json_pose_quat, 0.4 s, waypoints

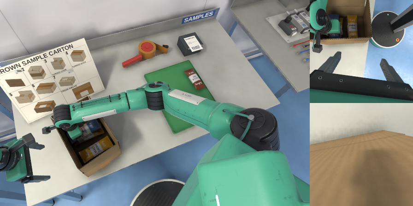R 644 -28 72, 0 -1 -100, 94 -33 0, 69. L 562 137 301, -20 -31 -93, -85 53 0, 100. Base. Camera 211 74 1051, 22 -41 -88, -81 -58 7
{"right": {"position": [0.644, -0.028, 0.072], "rotation": [0.005, 0.817, 0.577, -0.004], "gripper": 0.069}, "left": {"position": [0.562, 0.137, 0.301], "rotation": [0.166, 0.478, -0.858, 0.091], "gripper": 0.100}, "base": [0.000, 0.000, 0.000]}

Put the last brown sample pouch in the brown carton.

{"right": {"position": [0.644, -0.028, 0.076]}, "left": {"rotation": [0.166, 0.478, -0.858, 0.090]}}
